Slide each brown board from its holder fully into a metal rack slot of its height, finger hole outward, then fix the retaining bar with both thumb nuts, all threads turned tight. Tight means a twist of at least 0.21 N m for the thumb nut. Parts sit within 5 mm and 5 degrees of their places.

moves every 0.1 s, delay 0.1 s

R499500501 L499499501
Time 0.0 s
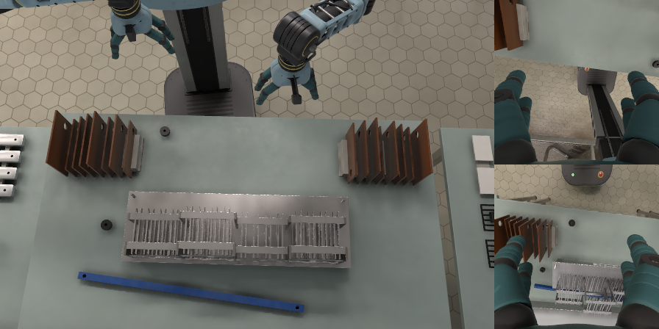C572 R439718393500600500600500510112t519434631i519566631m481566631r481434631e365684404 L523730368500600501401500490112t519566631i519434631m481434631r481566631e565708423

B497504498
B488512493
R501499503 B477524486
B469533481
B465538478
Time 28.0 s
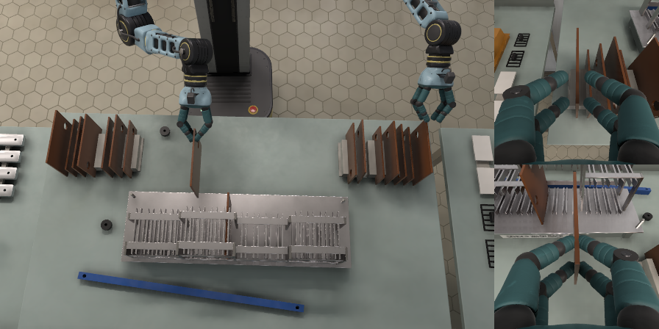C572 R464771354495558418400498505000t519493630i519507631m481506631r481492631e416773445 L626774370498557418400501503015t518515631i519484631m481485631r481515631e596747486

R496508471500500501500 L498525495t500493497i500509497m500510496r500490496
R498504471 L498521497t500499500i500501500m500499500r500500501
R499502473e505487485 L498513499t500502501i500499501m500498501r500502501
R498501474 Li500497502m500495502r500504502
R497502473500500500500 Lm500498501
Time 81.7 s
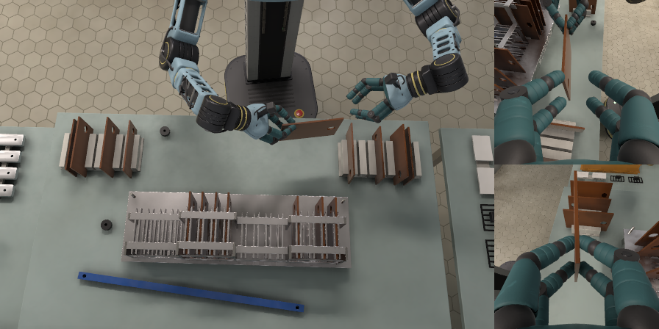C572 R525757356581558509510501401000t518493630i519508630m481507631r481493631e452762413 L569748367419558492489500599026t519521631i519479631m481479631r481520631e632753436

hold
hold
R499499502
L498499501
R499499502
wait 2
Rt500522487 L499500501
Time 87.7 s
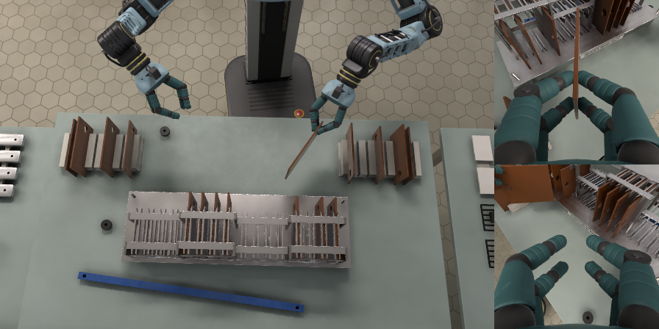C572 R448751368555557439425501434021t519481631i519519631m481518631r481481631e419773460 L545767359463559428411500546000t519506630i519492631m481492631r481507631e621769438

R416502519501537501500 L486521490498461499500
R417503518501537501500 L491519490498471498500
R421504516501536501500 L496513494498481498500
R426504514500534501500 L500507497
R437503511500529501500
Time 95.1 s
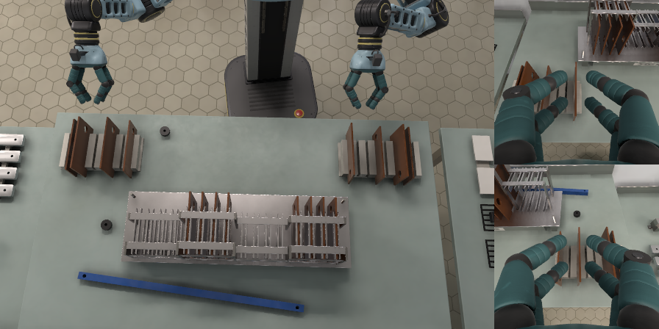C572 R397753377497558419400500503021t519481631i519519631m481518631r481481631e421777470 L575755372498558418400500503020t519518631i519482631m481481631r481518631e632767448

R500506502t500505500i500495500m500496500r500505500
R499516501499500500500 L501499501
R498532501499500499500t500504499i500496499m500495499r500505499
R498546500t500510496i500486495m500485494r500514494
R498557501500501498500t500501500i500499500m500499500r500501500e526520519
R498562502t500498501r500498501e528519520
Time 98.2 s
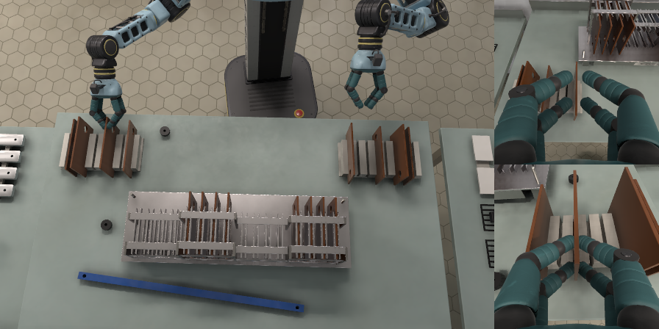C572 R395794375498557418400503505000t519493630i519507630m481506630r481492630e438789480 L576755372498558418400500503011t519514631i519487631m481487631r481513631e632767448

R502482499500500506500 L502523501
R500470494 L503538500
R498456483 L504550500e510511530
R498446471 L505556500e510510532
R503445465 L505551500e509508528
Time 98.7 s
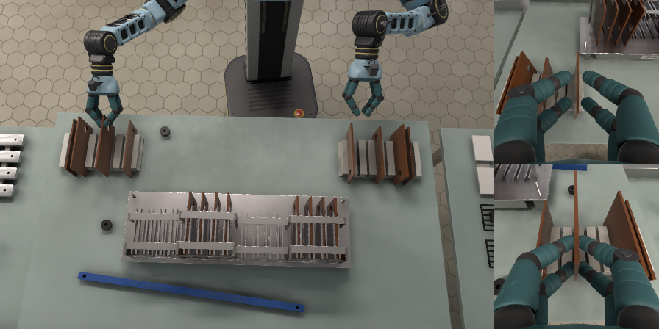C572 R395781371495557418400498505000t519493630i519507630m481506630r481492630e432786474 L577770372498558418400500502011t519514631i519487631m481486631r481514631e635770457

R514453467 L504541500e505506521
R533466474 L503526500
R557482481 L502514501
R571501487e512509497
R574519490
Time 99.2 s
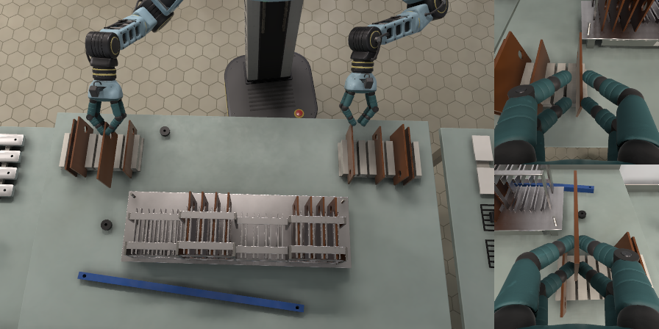C572 R410770360494558418400498506000t519493630i519507630m481506630r481492630e428783465 L578781371498558418400500503011t519514631i519487631m481486631r481514631e636772462

R563529493
R545530497
R527522500
hold
R506505502
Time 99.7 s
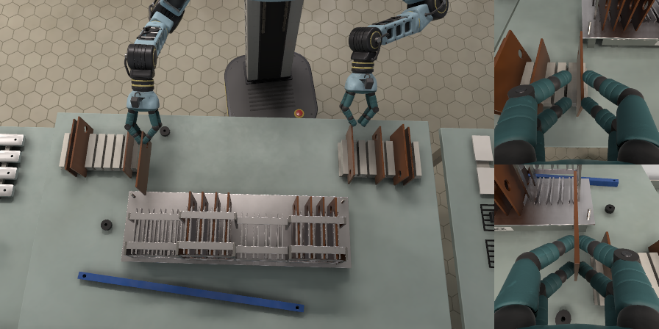C572 R427780358494557418400498505000t519493630i519507630m481506630r481492630e436788469 L578781371498558418400500503011t519514631i519487631m481486631r481514631e636772462

R502501501
hold
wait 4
R499499501t500523486i500465473
hold
hold
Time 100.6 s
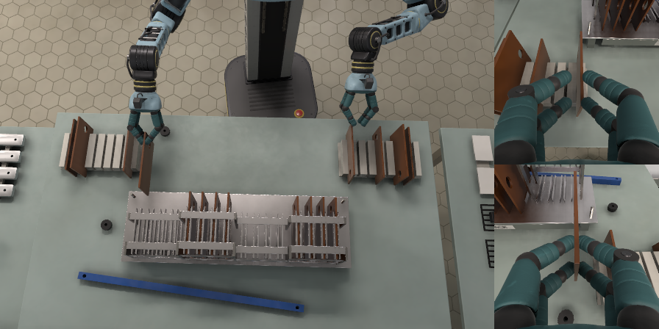C572 R428780358495557418400498505000t519493630i519507630m481506630r481492630e436788469 L578781371498558418400500503011t519514631i519487631m481486631r481514631e636772462

hold
hold
R502501495 L499507501499500498500
R502504489 L497515500499500495500
R503506480501500501500 L496525499499500494500
R503508475 L496530499500500494500
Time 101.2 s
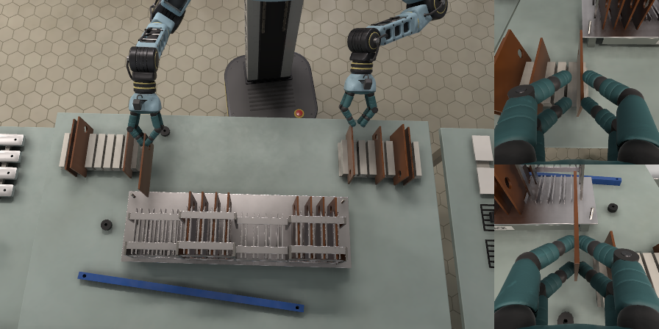C572 R428781356495557418400498505000t519493630i519507630m481506630r481492630e436788466 L577784371499557418400503503011t519514631i519487631m481486631r481514631e635774463

R503505473 L497529498
R501502474 L498524498
R499500474 L500516499e498502501
R498499473
R498500471
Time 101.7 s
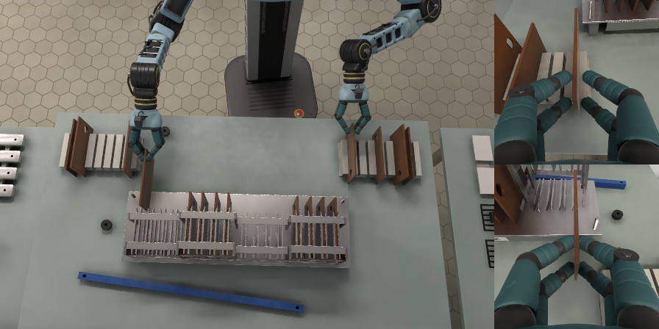C572 R428783344494558419400497505000t519493630i519507630m481506630r481492630e436786456 L576794370502557418400507502011t519514631i519487631m481486631r481514631e633776464

R499500469e498490472 L500500501
R499500463
R499499457
R500499454
R500499456
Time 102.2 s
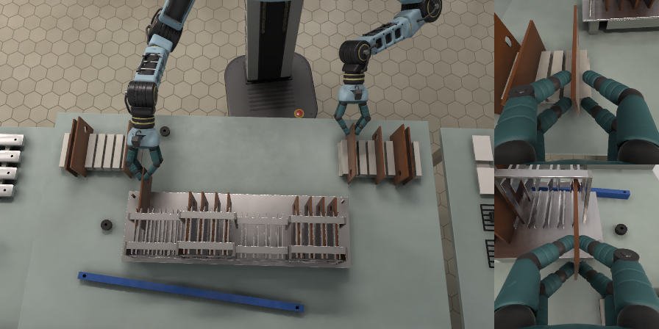C572 R428783329494558419400497505000t519493630i519507630m481506630r481492630e437782442 L576794370502557418400507503011t519514631i519487631m481486631r481514631e633776464

R499499464
R499499474
R499499482
R499500487
R500500492
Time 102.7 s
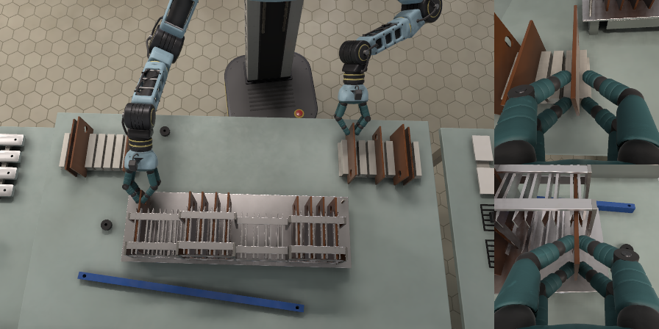C572 R427783316494558419400497505000t519493630i519507630m481506630r481492630e439777432 L576794370502557418400507503011t519514631i519487631m481486631r481514631e633776464

hold
hold
hold
Rt499523487i500465472m500465472r500535475
hold
L500500500
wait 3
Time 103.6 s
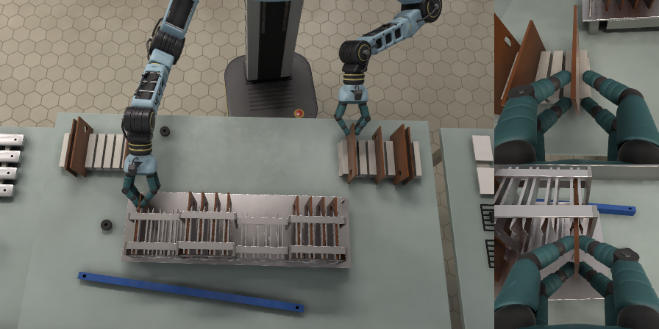C572 R427783314494558418400497505000t518493630i519507630m481506630r481492630e439776431 L576794370502557418400507503011t519514631i519487631m481486631r481514631e633776464

Rt500512494i500480488m500480488r500520489 Lt500495500i500505500m500504500r500496500
Rt500501500i500501500m500499500r500499500
Rt500498500i500502500m500502500r500498500 Lt500495500i500505500m500504500r500495500
Rt500496500i500504500m500504500r500496500 Lt500494500i500505500m500504500r500495500
Rt500489500i500510500m500511500r500490500 Lt500496500i500501500m500504500r500501500
Rt500487500i500512500m500514499r500488500 Lt500498499i500502499m500500501r500499499
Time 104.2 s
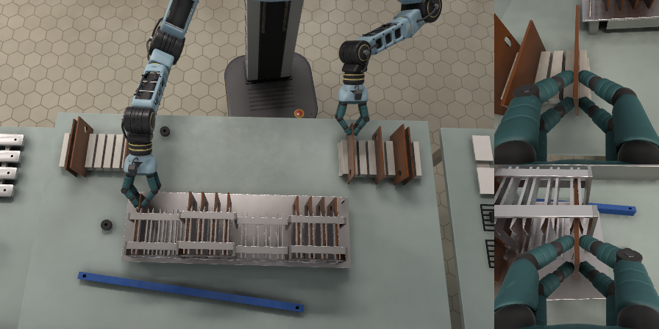C572 R427783314494558419400497505009t519487630i519512630m481512631r481487631e440776431 L576794370502557418400507503002t519508632i519490632m481491631r481510631e633776464

Rt500492500i500509500m500510500r500492500 Lt500490495i500517492m500514493r500484493
Ri500504500m500504500 Lt500481488i500531480m500528482r500471482
Lt500474483i500539471m500536473r500464474
hold
R500498505 L501497500499499501500t500476485i500537472
R501497513 L503493500500499504500
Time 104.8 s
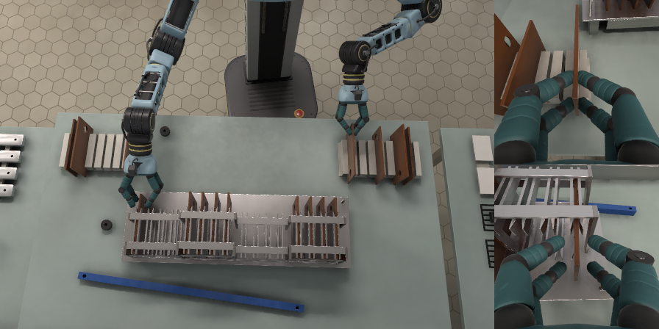C572 R427783314494558419400497505025t519479630i519521631m481521631r481479631e439776431 L576794370502557418400507503000t519506630i519492631m481493630r481507630e633776464

R501495527500499499500 L503483498500499506500
R502493543500499498500 L503470494
R506490553500497497500 L500454488e498491477
R513485555500493498500 L497442482499501501500e493488465
R526480548500485498500e486506534 L492439480499508500500e495483465
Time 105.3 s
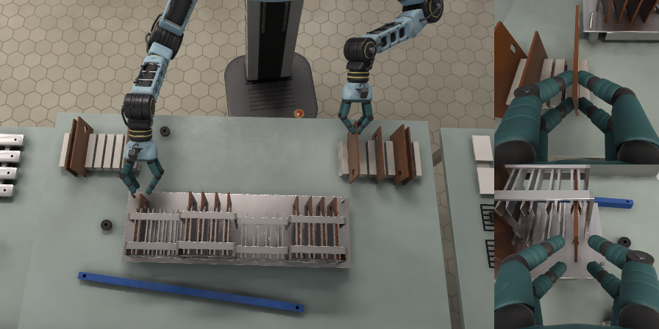C572 R428781328497558418400499503025t519479630i519521631m481521631r481479631e436782444 L577784367500558418400502501000t519506630i519492631m481493630r481507630e633773458

R542475538500477499500e486499521 L488446481500519500500
R555470529500469499500 L486460486500531500500
R564466525500464500500 L485474492500540500500
R569463524500461500500 L485484496499545501500
R573462525500460500500 L485488499499548502500
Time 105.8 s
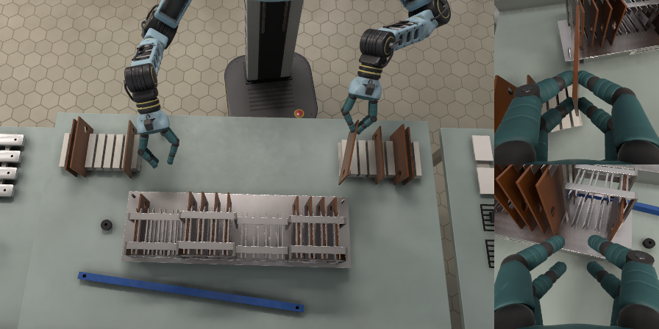C572 R447770342526557422405500469025t519479630i519521631m481521631r481479631e431780448 L571767361473559424407502535000t519506630i519492631m481493630r481507630e637765452

R574461527500459499500 L485489499499548502500
R574460527500459499500 L485489498499548502500
R573461526500459499500 L483489497499549502500
R573463526500459499500 L482490498500549502500
R572467524500459499500 L482491499500545503500
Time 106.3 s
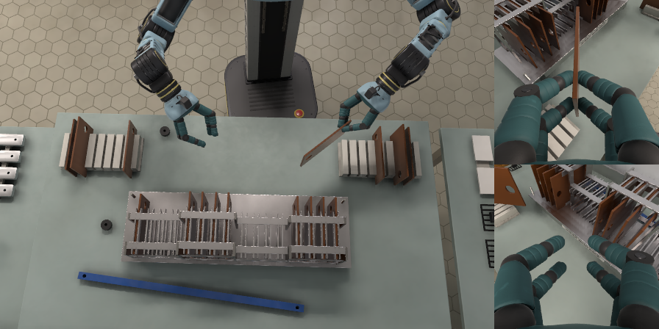C572 R478755352563557447436500424025t519479630i519521631m481521631r481479631e432774435 L563763360431559458449501586000t519506630i519492631m481493630r481507630e634760444

R570473521500457499500 L485492501500537502500
R565484517500457499500 L489493502499526502500
R558497512500457499500
R547506509500462500500
R534510506499471500500
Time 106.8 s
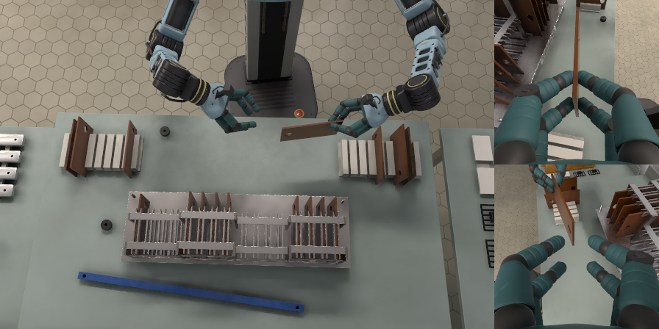C572 R505748359581557491488501401025t519479630i519521631m481521631r481479631e444766419 L558761361419557490488501599000t519506630i519492631m481493630r481507630e626757434

R521508504499481500500
R510505503
hold
hold
Lt500477486i500538471m500535473r500466476
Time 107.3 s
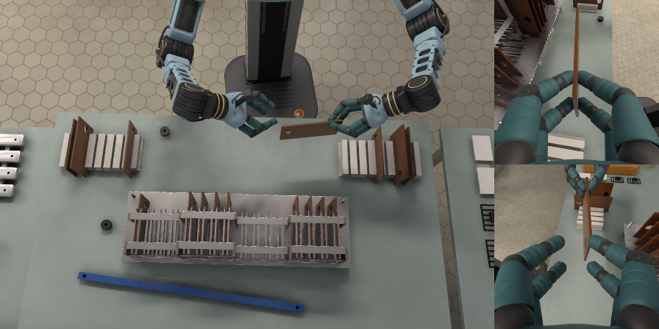C572 R512751361581557508510500401025t519479630i519521631m481521631r481479631e448764416 L558761361419557491489501599000t519506630i519492631m481493630r481507630e626757434

hold
R501500500
R504504498500500499500
R508509495501501499500 L500499502
R516516491501502498500
R522521488501503498500
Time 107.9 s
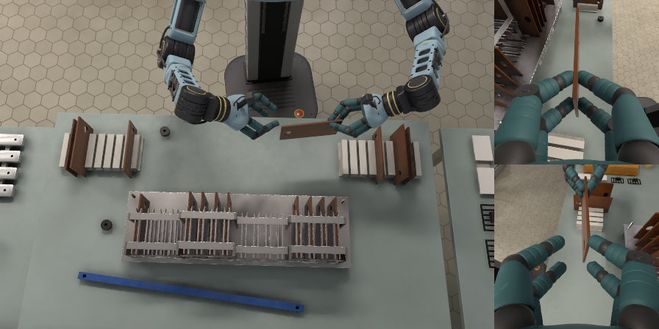C572 R515753359582556508510501400025t519479630i519521631m481521631r481479631e450765416 L558761361419557490489501599000t519506630i519492631m481493630r481507630e626757434

R524522490501502498500
R523518495
R520514499
R517511501
hold
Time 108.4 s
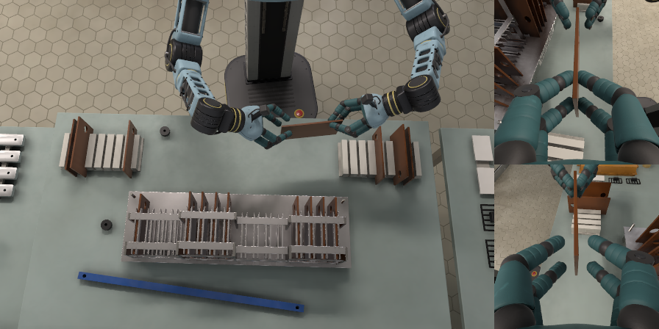C572 R524761356583555508508502400025t519479630i519521631m481521631r481479631e454767416 L558761361419557490489501599000t519506630i519492631m481493630r481507630e626757434

R505503502
R502501502
hold
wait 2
Rt500503500i500496500m500496500r500504500
Lm500535472r500467476
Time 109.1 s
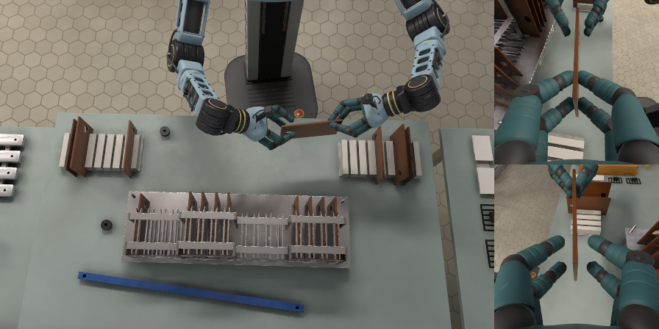C572 R525762356583555508508502400024t519480630i519520631m481520631r481480631e455768416 L558761361419557490489501599000t519506630i519492631m481493630r481507630e626757434

Rt500503500m500496500
Rt500503500i500496500m500496500r500504500
Rt500503500m500496500r500504500
Rt500503500i500496500m500496500
Rt500503500i500496500m500496500r500504500
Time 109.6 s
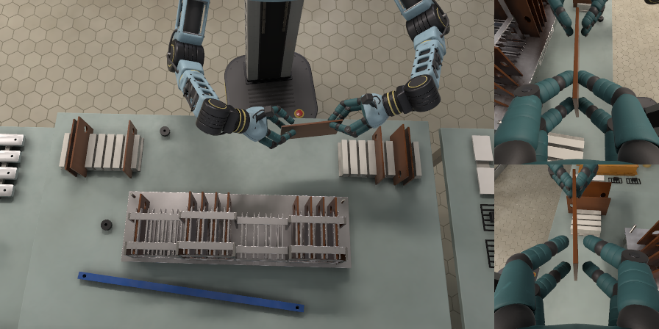C572 R525762356583555508508502400013t519485630i519514631m481514631r481486631e455768416 L558761361419557490489501599000t519506630i519492631m481493630r481507630e626757434

Rt500503501m500496501r500504501
Rt500503501i500496501m500496501
Rt500504500i500496500m500495500r500504500
Rt500505500i500496501m500494500r500506500
Rt500505500i500495500r500506500
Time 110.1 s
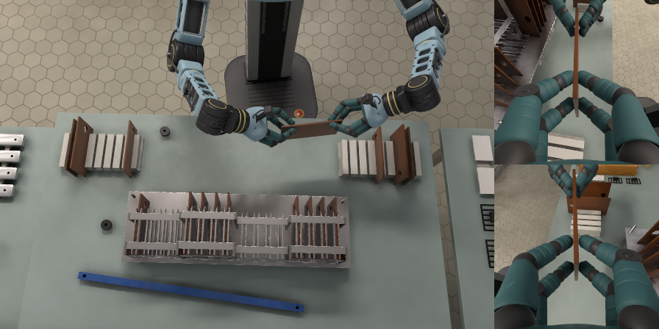C572 R525762356583555508508502400003t519490631i519509631m481509632r481490632e455768416 L558761361419557490489501599000t519506630i519492631m481493630r481507630e626757434

Rt500501500i500499500m500498499r500502499
Rt500509495i500485492m500483491r500516492
Rt500519489i500471481m500469479r500529481
Rt500525484i500464472m500462470r500537471
Ri500465473
Rr500536473
hold
Rt500523486
hold
Lt500478487i500538470
Lt500483491i500531480m500529481r500474484
Lt500494498i500512495m500511495r500490496
Lt500501500i500499500m500499500r500501500
Lt500503500i500497500m500497500r500503500
Lt500505499i500495499m500495499r500505499
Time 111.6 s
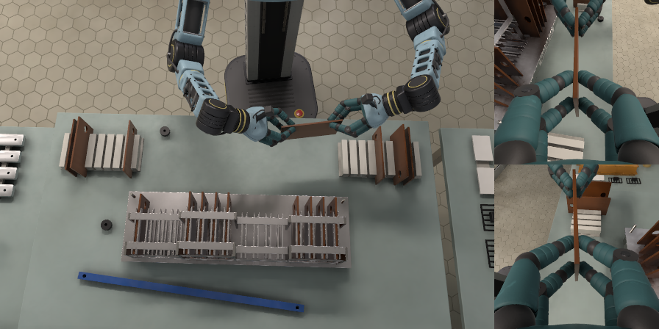C572 R525762356583555508508502400000t519493630i519507630m481507631r481493631e455768416 L558761361419557490489501599002t519508631i519490632m481491631r481509631e626757434

Lt500511500i500491499m500490500r500510500
Lt500509500m500492500
Li500495500r500505501
L501499501i500499500
L506495502
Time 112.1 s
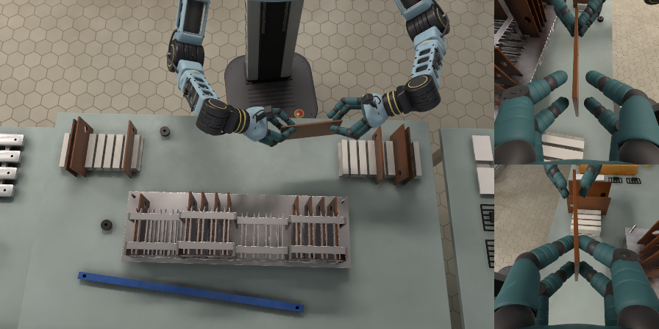C572 R525762356583555508508502400000t519493630i519507630m481507631r481493631e455768416 L558761361419557490489501599021t519518631i519481631m481482631r481518631e626757434

L514490503
L528486504500496500500
R499499502500501500500 L542485506500491500500
R493500503500504500500 L552493508501480500500
R484502504500508500500 L558503510501469500500
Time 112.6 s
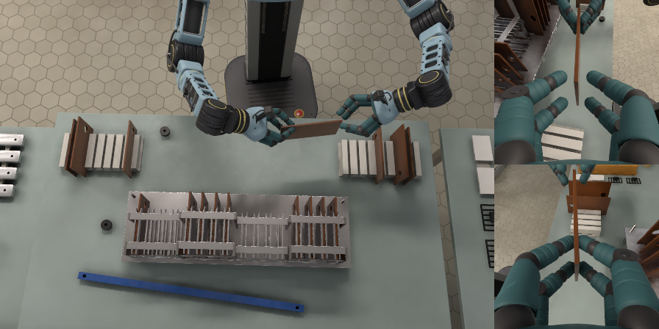C572 R525762356583555507507502400000t519493630i519507630m481507631r481493631e454768416 L568757362419557485483501598021t519519631i519482631m481481631r481518631e633756440

R468505505500515500500 L560513511501460500500
R451507507500523500500 L560518512500456500500
R435509508500531500500 L557522511500454500500
R424509509500536500500 L554523510500454499500
R419509509500539501500 L551525509500454499500
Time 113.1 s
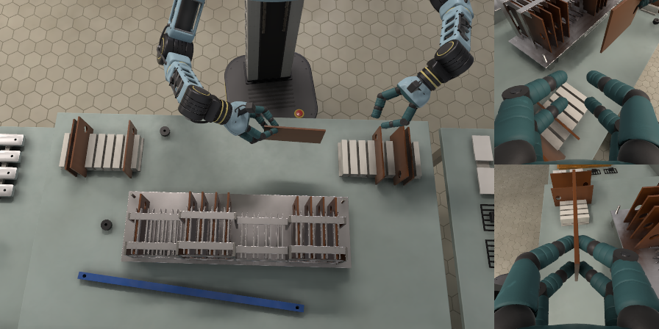C572 R508764358582555483479502402000t519493630i519507630m481507631r481493631e440776431 L593763364440558444431499573021t519519631i519482631m481481631r481518631e650753468

R418509510501541501500 L547527510500455500500
R418510509501541501500 L537532513499457500500
R418511507501542501500 L526535517499460500500
R417512506500542502500 L514532516499468500500e499506510
R417512505500542502500 L507524512499476500500
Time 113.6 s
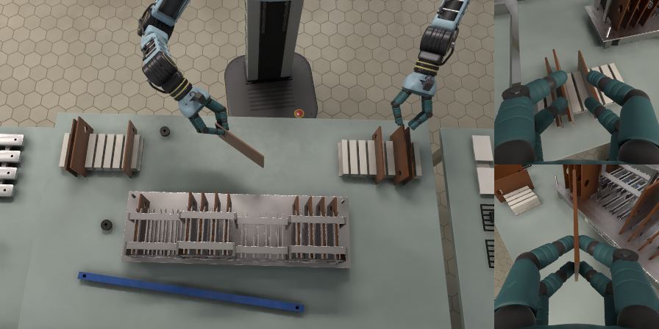C572 R474769360559556442429502430000t519493630i519507630m481507631r481493631e428781456 L611776368483558421402500520021t519519631i519482631m481481631r481518631e654743481

R419513506500542502500 L503514507499485500500
R424515505501542502500 L502507504
R436520500501541502500
R451524494500538502500
R469523490500531502500
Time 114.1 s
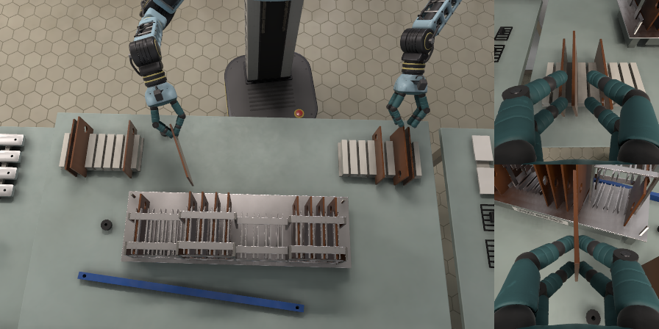C572 R443775360517558420402501479000t519493630i519507630m481507631r481493631e431785469 L612781371497558418400500504021t519519631i519482631m481481631r481518631e653747482

R483519490500523502500
hold
R497506498499507501500
R499502500
hold
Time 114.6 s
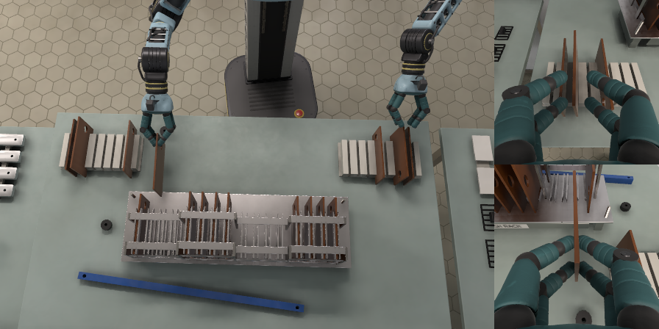C572 R436781357496558418400499504000t519493630i519507630m481507631r481493631e435788469 L612782370497558418400500503021t519519631i519482631m481481631r481518631e653747482

hold
hold
hold
R500502493 L500507500500499502500t500496501i500504501m500504501r500496500
R501503485500501501500 L500515499500499503500
R501504477 L500523497500498504500t500496500i500504500m500504500
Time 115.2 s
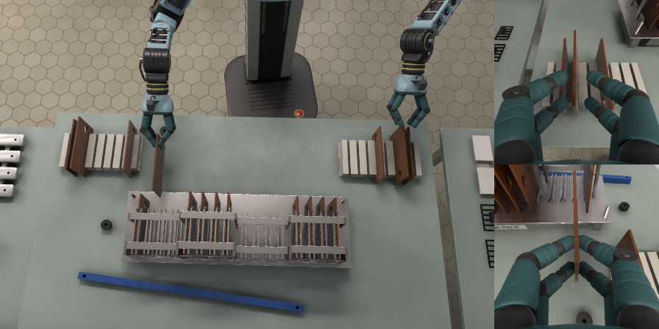C572 R436782356495557418400499505000t519493630i519507630m481507631r481493631e436788467 L612782370497558418400499503017t519517631i519483631m481483631r481516631e653749482

R500504472 L501527497t500494498i500509497m500509497r500490497
R500502471t500522487i500465473 L501526498500499502500t500499500i500501500m500502500r500499500
R499500471 L500522499i500499500
R499499472 L500515500
R499499470
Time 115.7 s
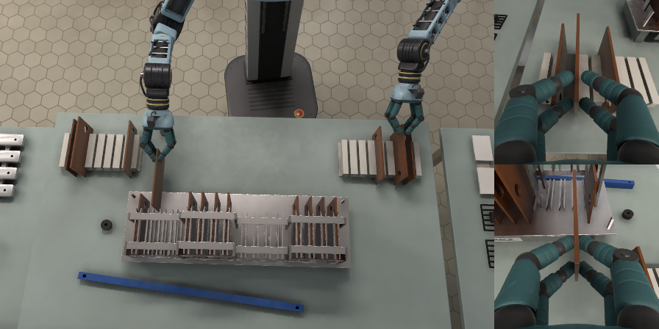C572 R437783344494557418400498506000t519493630i519507630m481507631r481493631e436787456 L613792369496558418400495501010t519513631i519487631m481488631r481512631e651755482

R499499464 Lm500498501
R499499457 Lm500497501
R498499451
R498500450
R498499457e506483463
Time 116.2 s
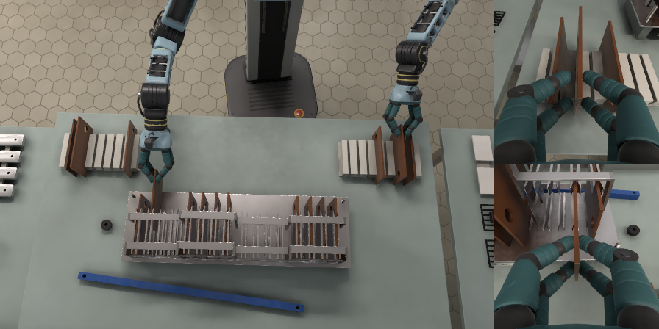C572 R436783327494558418400498506000t519493630i519507630m481507631r481493631e439782440 L612794369496558418400495501011t519514631i519486631m481487631r481513631e650756482

R499499467 Lm500497500
R499499478
R499499485 Lm500496501
R500499491
hold
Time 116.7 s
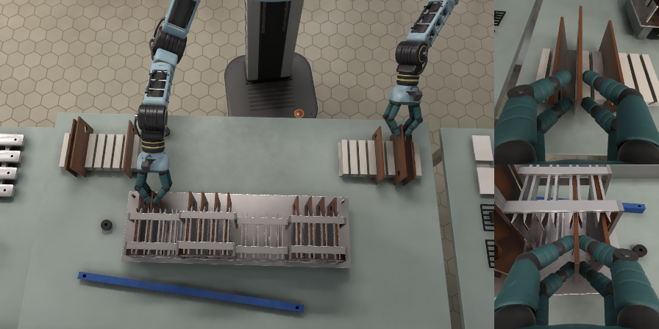C572 R435783315494557418400498506000t519493630i519507630m481507631r481493631e441778432 L612794369496558418400495501011t519514631i519486631m481487631r481513631e650756482

Lm500496501
hold
hold
Rt500511495i500480489m500479488r500520489 Lt500495500i500505500m500503501r500495500
Rt500501500i500500499m500499500r500499500 Lm500504501
Rt500498500i500502500m500502500r500498500 Lt500494500m500504500r500495500
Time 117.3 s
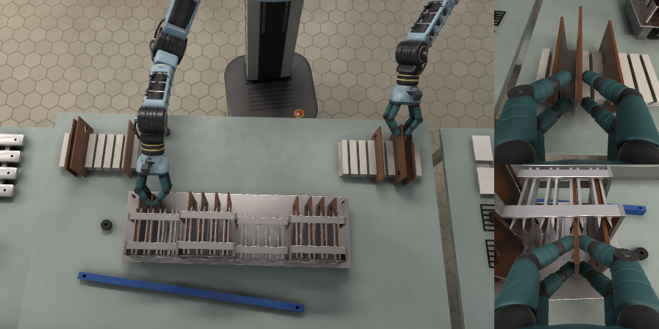C572 R435783314494557418400498506000t519492630i519507631m481507631r481492631e441778432 L613794369496558418400495501007t519512631i519488631m481487631r481511631e650756482

Rt500496500i500504500m500504500r500496500 Lt500494500i500505500m500506500r500495500
Rt500489500i500510500m500512499r500490500 Lt500499500i500501500m500506500r500499500
Rt500487500i500513500m500513499r500488499 Lt500494497i500508496m500509496r500492496
Rt500492501i500514500m500509500r500492500 Lt500484491i500523487m500523487r500477487
Ri500513500m500504500 Lt500476484i500534476m500534475r500466475
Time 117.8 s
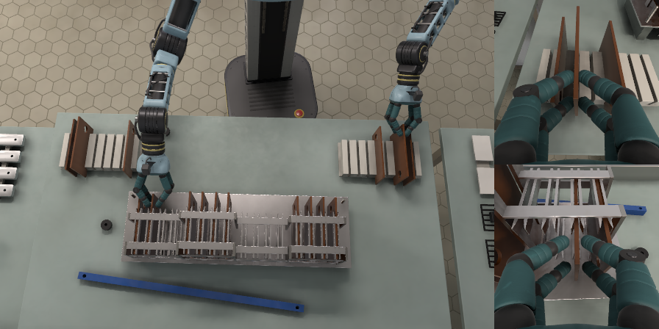C572 R436783314494557418400498506019t519480631i519515630m481519631r481481631e441778432 L613794369496558418400495502001t519508631i519491631m481491632r481508631e650756482

Ri500512501 Lt500474483i500536473m500536472r500464472
Ri500512502 Lt500475484i500535474m500535473
R497500506 L498497502500500498500r500465473
R497499514500500499500i500512503 L496494501500500495500
R497497529500499498500 L496485500500500493500
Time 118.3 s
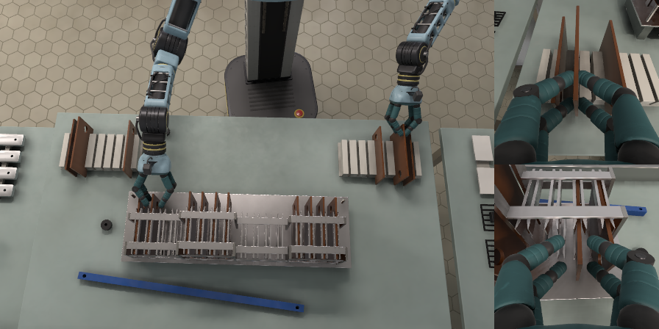C572 R436782315494557418400497505025t519479631i519521630m481521631r481479631e441778433 L613794369497558419400497502000t519506630i519492630m481493631r481507630e650756482

R498495547 L496472498
R504492556501495497500 L497457492e503491486
R514486555501489498500i500504501 L498443485
R530479547501480499500i500495500 L496439480500503500500
R546471539501471499500i500492499 L490445479500509500500
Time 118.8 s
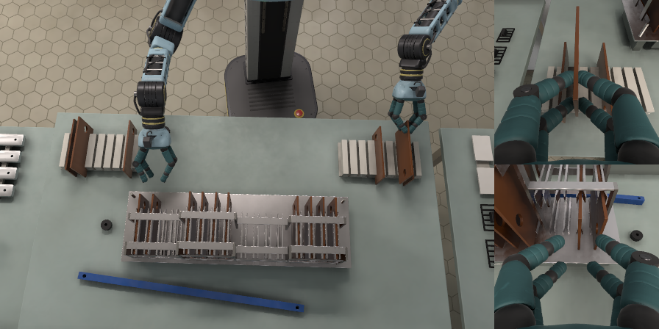C572 R440778335503557418400499495033t519479631i519529632m481521631r481479631e435783447 L611777364499558419400502502000t519506630i519492630m481493631r481507630e650754475

R558466533501463499500e482489504 L478457483499519500500
R566463531501458499500i500495499 L463469491499530501500
R570461530500455499500 L453479496499538501500
R574459531500454499500 L447486499500543501500
R575457530500453499500 L446489499499545501500
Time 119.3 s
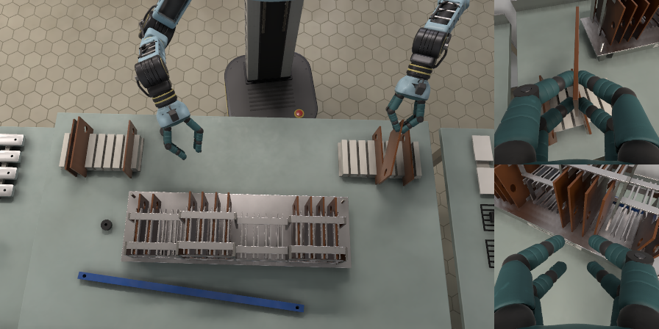C572 R467764347546558432417500444026t519479631i519521631m481521631r481479631e430778445 L597765360468559426409502540000t519506630i519492630m481493631r481507630e649754466

R574456529500453499500 L444491499499546502500
R573458528500453499500 L442492501499547502500
R573462526500452499500 L440492503500547502500
R568473522500452499500 L440493505500546502500
R561489516500453499500 L442493504500545502500t499477486m500535473
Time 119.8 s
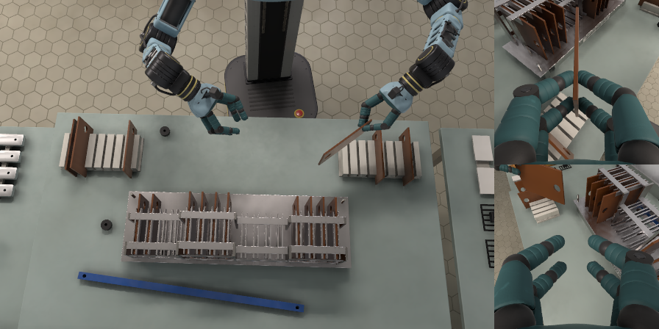C572 R497749358577558474467501406025t519479631i519521631m481521631r481479631e436769426 L573762360429559461451500587000t519506630i519492630m481493631r481507630e639758448

R548502510500459499500 L450494503500538502500
R535509506499468499500 L462495502499529501500
R522508505499479499500 L475497502499518501500
R511505504
hold
